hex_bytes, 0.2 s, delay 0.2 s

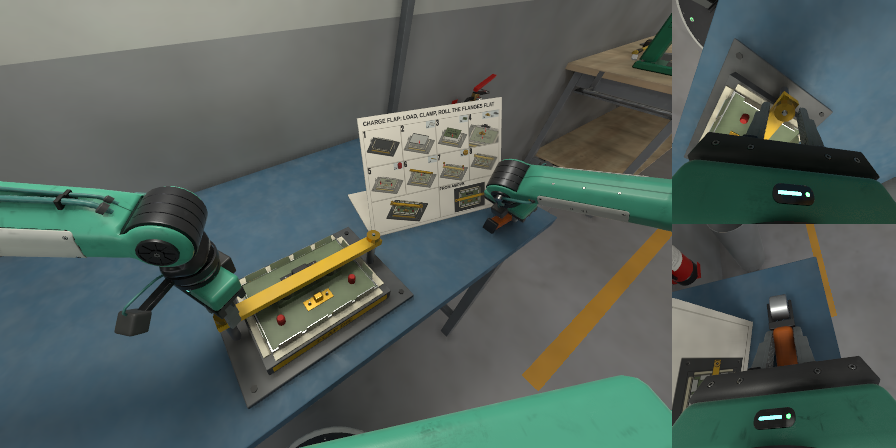R 489 514 551, 52 79 33, 52 0 -85, 28. L -192 429 214, 0 100 -1, -86 0 51, 41. Base. Head -10 45. Camera 1397, 0 71 70, 100 0 0

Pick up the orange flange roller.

8FE81C6569107D569AFF98178A7615800800800A0F800800800800800
